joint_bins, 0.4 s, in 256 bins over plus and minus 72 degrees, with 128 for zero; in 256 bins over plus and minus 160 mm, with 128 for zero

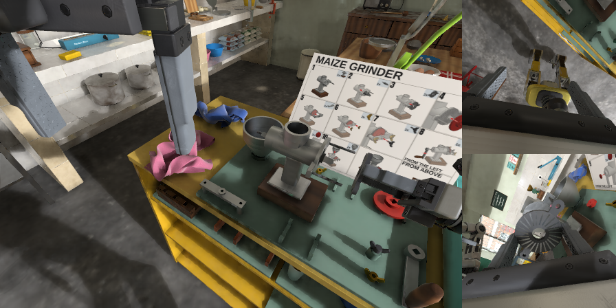R joints 45 75 -72 106 11 38 -77, 443 -188 162, 42 91 -1, 59 -29 -75, 77. L joints 114 38 -61 122 -47 113 -82, 246 134 369, 0 0 -100, 0 -100 0, 110. Torso joints 429. Base. Camera 122 15 469, 73 13 -67, 18 -98 0

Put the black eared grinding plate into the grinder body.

128 126 128 128 128 127 127 157 128 128 128 128 128 128 128 255 128 128 128 128
